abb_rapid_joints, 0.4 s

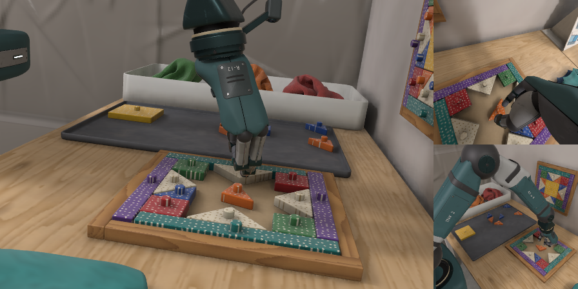R joints 17 34 106 24 55, 579 -116 858, 2 51 -86, 39 -80 -46, 11, tips 15 29 124, 15 65 125, 6 43 74. Torso joints 591. Base. Camera 586 -661 1033, -7 96 -28, 99 10 9
MoveAbsJ [16.5,33.8,106.4,24.3,54.9], vmax, fine, tool0;
g_MoveTo 10.5;
Set_thumb [15.0,28.5,124.1];
Set_index [15.1,65.0,125.0];
Set_middle [6.2,43.1,74.3];
Set_torso [590.9];
Set_base [0.0,0.0,0.0];

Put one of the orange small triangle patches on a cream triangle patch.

MoveAbsJ [15.4,31.1,116.9,-1.0,21.6], vmax, fine, tool0;
g_MoveTo 10.1;
Set_index [14.8,65.1,125.4];
Set_middle [6.1,43.3,74.0];
